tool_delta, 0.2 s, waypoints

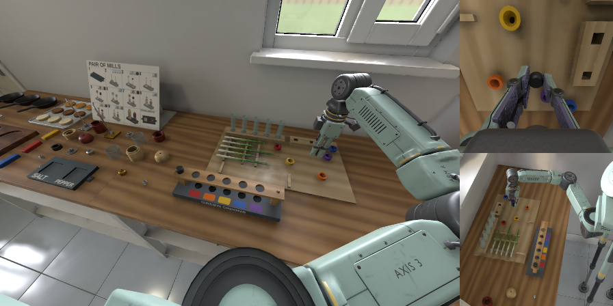R 340 427 445, 0 100 1, 25 -1 97, 22. Base. Camera 499, 0 71 71, 100 0 0

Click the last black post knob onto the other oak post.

R525458477500500500478 B500500500
